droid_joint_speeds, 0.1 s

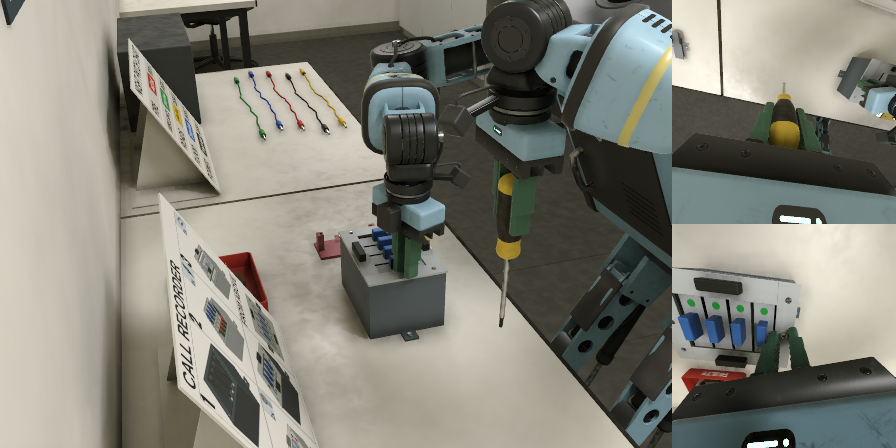R joints 108 -2 -88 77 -97 92 59, 478 82 118, 1 -2 -100, -34 94 -2, 15. L joints 134 61 -86 110 -73 106 -127, 435 313 312, -1 0 -100, 1 -100 0, 29. Torso joints 426. Base. Camera 794 965 702, -20 -85 -48, -97 25 -4

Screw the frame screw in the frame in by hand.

[0.02, 0.05, -0.02, 0.06, 0.02, -0.07, -1.16, 0.87, 0.00, -0.01, 0.00, 0.00, 0.00, 0.00, 0.00, 1.00, 0.000, 0.000, 0.000, 0.00]
